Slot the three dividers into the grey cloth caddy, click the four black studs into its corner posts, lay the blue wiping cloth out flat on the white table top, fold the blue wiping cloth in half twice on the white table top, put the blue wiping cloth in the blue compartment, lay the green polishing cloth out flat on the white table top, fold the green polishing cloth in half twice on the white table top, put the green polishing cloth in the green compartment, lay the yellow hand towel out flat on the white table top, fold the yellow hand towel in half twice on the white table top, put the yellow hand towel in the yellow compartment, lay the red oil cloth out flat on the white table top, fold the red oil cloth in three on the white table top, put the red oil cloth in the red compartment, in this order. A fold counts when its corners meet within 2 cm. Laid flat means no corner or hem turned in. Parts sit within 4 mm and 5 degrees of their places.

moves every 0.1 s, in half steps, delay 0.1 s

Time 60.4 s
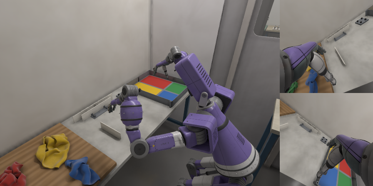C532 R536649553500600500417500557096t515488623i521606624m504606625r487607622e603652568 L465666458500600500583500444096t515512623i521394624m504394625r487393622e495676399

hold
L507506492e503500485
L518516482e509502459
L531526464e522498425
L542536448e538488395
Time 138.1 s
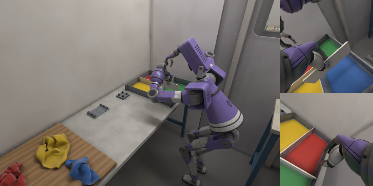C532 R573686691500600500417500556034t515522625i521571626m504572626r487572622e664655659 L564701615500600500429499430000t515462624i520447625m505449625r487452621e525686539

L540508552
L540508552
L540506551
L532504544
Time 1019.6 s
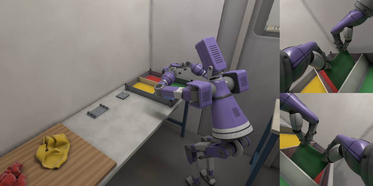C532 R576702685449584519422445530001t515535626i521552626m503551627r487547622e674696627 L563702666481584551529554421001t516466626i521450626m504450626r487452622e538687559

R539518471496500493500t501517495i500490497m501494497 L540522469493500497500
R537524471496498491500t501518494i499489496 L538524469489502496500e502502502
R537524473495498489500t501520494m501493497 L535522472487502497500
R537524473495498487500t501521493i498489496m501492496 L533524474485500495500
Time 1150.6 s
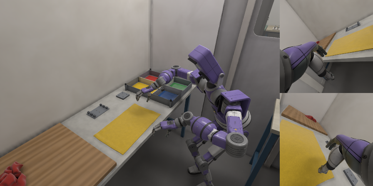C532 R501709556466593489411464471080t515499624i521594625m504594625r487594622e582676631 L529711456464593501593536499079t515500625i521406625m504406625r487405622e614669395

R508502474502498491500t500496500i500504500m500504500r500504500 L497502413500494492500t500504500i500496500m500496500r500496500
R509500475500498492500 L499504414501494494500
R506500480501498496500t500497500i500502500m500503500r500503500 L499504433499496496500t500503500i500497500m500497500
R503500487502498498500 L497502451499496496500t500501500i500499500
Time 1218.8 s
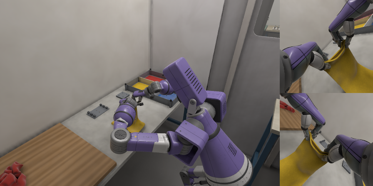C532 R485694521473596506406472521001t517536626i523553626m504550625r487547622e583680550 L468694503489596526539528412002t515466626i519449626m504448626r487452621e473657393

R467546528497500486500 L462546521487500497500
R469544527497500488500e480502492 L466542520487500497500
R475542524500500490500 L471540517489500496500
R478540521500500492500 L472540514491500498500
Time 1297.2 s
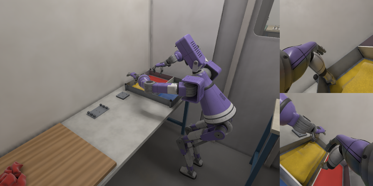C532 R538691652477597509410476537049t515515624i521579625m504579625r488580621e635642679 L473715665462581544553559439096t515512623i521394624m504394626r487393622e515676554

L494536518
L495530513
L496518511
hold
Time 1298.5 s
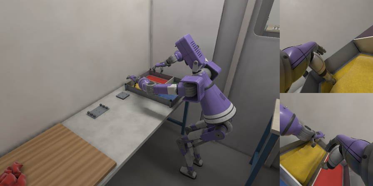C532 R538691652477597509410476537049t515515624i521579625m504579625r488580621e635642680 L471725670462581545553559439096t515512623i521394624m504394626r487393622e520684562

L498514502
L496514501
L496510501
L498508500
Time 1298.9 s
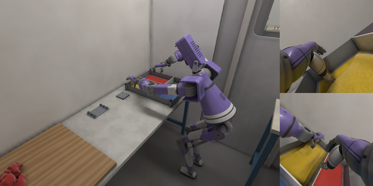C532 R538691652477597509410476537049t515515624i521579625m504579625r488580621e635642680 L470728671462581545553559439096t516513623i521394624m504394626r487393622e521686563

Lt499500500
hold
hold
L497508497
L498508492
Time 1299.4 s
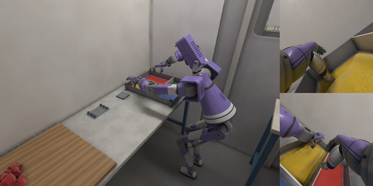C532 R538691652477597509410475537049t515515624i521579625m504579625r488580621e635642680 L471728670462581544553558438096t515512623i521394624m504394626r487393622e521686564

L497506488
L499506486
L499506486t497504498e493498485
L498504484
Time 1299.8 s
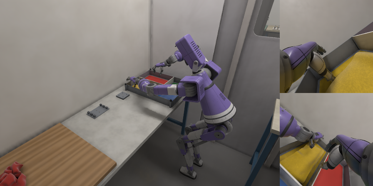C532 R538691652477597509410476537049t515515624i521579625m504579625r488580621e635642680 L471728669462581545553559439096t518507624i521394624m504394626r487393622e520687561

L498504484t496507497
L501504485t496507497
L501504487t496506498
L500504490
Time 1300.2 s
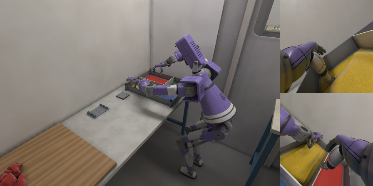C532 R538691652477597509410476537049t515515624i521579625m504579625r488580621e635642680 L471728666462581545553559439096t516508623i521394624m504394626r487393622e519686558

Lt497504499
L497504497t497503499
Lt497503499
Lt497502499
Lt497500500
Lt497499500
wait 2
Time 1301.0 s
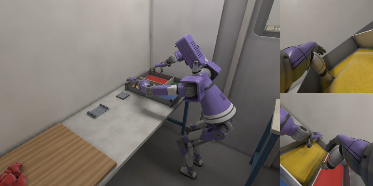C532 R538691652477597509410475537049t515515624i521579625m504579625r488580621e635642680 L471728665462581545553559439096t516507623i521394624m504394626r487393622e518686557

hold
L498496498
L498486498
L498476498
L502472498t500504500
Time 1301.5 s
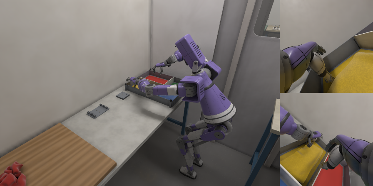C532 R538691652477597509410476537049t515515624i521579625m504579625r488580621e635642680 L471726665462581545553559439096t514506623i521394624m504394626r487393622e518685557

L508470492t501505500
L517470486t502505500
L528478477
L532484470e487486462
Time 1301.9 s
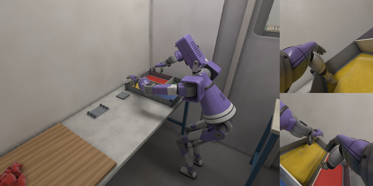C532 R538691652477597509410476537049t515515624i521579625m504579625r488580621e635642680 L473720662461581545553559439096t515512623i521394624m504394626r487393622e516682554

L529492473
L518496482
L510502492
hold
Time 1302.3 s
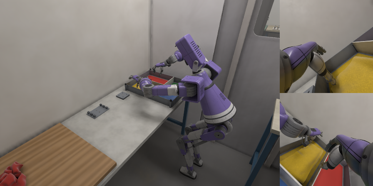C532 R538691652477597509410476537049t515515624i521579625m504579625r488580621e635642680 L479718657461581545553559439096t515512623i521394624m504394626r487393622e514680547

hold
hold
L507484494t500496501i500501500r500503500
L514464489t500493502i500503501m500502500
L520446481t500491501i500507501m500505499r500505500e490464475
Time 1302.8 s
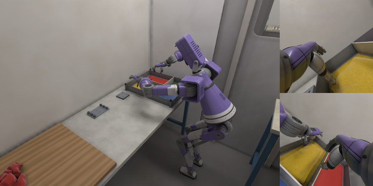C532 R538691652477597509410476537049t515515624i521579625m504579625r488580621e635641680 L480716657462581545553559439096t515510623i521395624m504394626r487395622e514680546

L522436470i500511501m500507500r500507500
L521440456493502495500t500496500i500511500m500511500r500511500
L516448441488504490500t500494500i500505500m500512500r500512500
L509462430485506487500i500504500m500512500r500510500e496442435
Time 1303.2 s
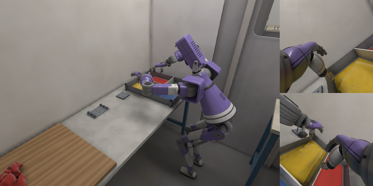C532 R538691652477597509410476537049t515515624i521579625m504579625r488580621e635642680 L485703649463583543553556437081t515502624i521408625m504404625r487405622e511671539

L506472427482506485500t500493500i500505500m500505500
L506474425482506485500t500490500i500509500m500505500r500505500
L505476423483506487500t500493500i500506500m500505500r500505500
L503478421481506488500t500491500i500505500m500505500r500505500
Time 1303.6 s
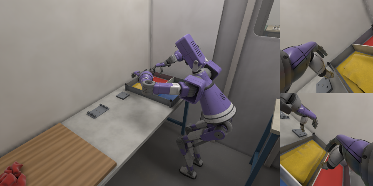C532 R538691652477597509410476537049t515515624i521579625m504579625r488580621e635641680 L487697632473590534555543429063t515492625i521415625m504413625r487414622e511660525

L500478418480506486500t500495500i500507500m500507500r500507500
L499480420482506485500t500491500r500505500
L500482424483504487500t500495500i500505500m500507500r500505500e518478445
L499486439485504489500i500505500m500505500r500505500
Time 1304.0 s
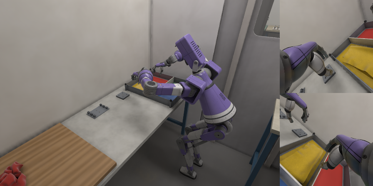C532 R538691652477597509410476537049t515515624i521579625m504579625r488580621e635641680 L487693614483596522555528421047t515484625i521422625m504421625r487421622e514655510

L499488459490504490500t500497500i500505500m500505500r500505500
L498492480t500496500i500505500m500504500r500504500
L496498493498500498500t499500500i500501500m500501500
Lt500495499i500503499m500502499
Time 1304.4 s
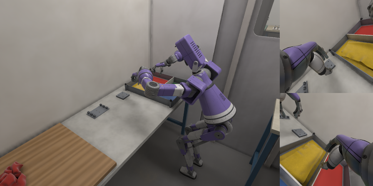C532 R538691652477597509410476537049t515515624i521579625m504579625r488580621e635642680 L487691606489598517555520419038t515480625i521428625m504427625r487427622e517653504

Lt500498500i500501500m500501500
R498502500i500499500r500499500 Lt500495500i500503500
R484508500500500502500 Lt500492499i500505500m500503500
R466516502501502504500t500502500i500497500m500498500r500498500 Lt500501500i500499500m500501500
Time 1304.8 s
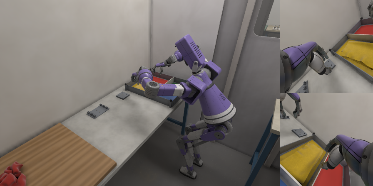C532 R538691652477597509410475537049t515515624i521579625m504579625r488579621e635642680 L487691606489598516555520419032t515476624i521430625m504428625r487427622e517653504

R445526500503504505500t501505500i500498500m500499500r500498500 Lm500499500
R430532499504504507500t500502500i500498500m500498500 Lm500499500
R423536497504504509500t500503500i500498500r500497500 Lm500499500
R423536497505506511500t500507499i500495499m500497499r500496500e430522481
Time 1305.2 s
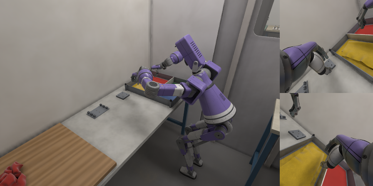C532 R525697652473596511412471539044t515518624i521576625m504577625r488577621e624645678 L487691606489598516555520419034t515478624i521428625m504428625r487427622e517653504

R426532498504506509500t500503500i500497500m500496500
R428530498506504509500t500504500i500497500m500498500r500496500
R427534496507504511500t500499500r500498500
R425538496505506511500t500499500i500499500m500498500r500497500
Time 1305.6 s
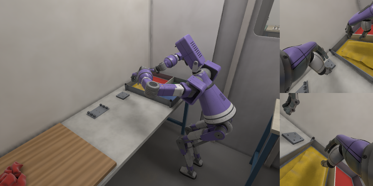C532 R508704652468593516416464541036t515522624i521572625m504574625r488573621e610650673 L487691606489598516555520419035t515478624i521428625m504428625r487427622e517653504

R426538498504506509500t500504500i500498500e441536466 Le500498500
R426538500504504509500t500501500
R441534501t500501500i500499500
R459532501501502504500t500507498i500495499m500497499
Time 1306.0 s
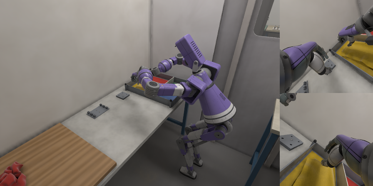C532 R492712651463591520420458543032t515524624i521570625m504572625r488571621e597659666 L487691606489598516555520419035t515478624i521428625m504428625r487427622e517652504

R467528501t500501500i500499500m499500500
R471530498t500506499i500497500m500498500e477518479
R473532498t500497501i500502501
R475530499t500501500i500499500m500499500 L500500500
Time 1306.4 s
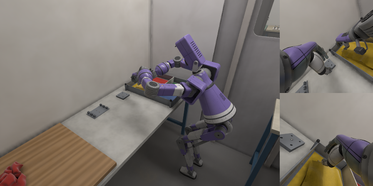C532 R485719651462590520420457543026t515528623i521568625m504571625r488570621e590664661 L487691606489598516555520419035t515478624i521428625m504428625r487427622e517652504

R475532499t500496501i500501500m500499500
R475532497i500501500
R479526497
R485518497
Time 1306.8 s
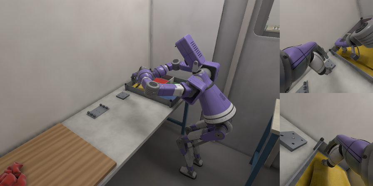C532 R480726651462590520421457543029t515525624i521569625m504569625r488570621e586670656 L487691606489598516555520419035t515478624i521428625m504428625r487427622e517652504

R492510500
hold
R500500500
hold
hold
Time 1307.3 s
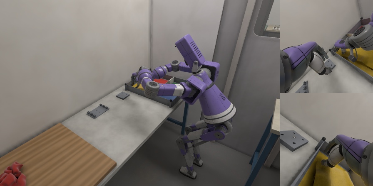C532 R478728651462590520421457543030t515524624i521569625m504569625r488570621e585672654 L487691606489598516555520419035t515478624i521428625m504428625r487427622e517652504

R498504500
R498508500
R500512500
R502516498
R500518498
